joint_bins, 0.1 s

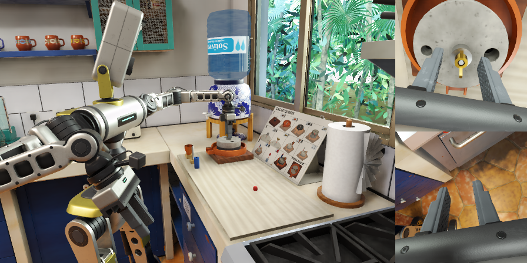R joints 132 104 -118 135 -97 77 19, 358 -352 196, 49 13 -87, 25 -97 0, 31. L joints 34 90 -33 85 -90 91 22, 356 562 136, 0 0 -100, 45 -89 0, 46. Torso joints 487. Base. Camera 622 -776 531, -30 92 -27, 95 30 -4

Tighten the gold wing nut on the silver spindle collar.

128 128 128 128 128 128 128 71 128 128 128 128 128 128 135 106 128 128 128 128
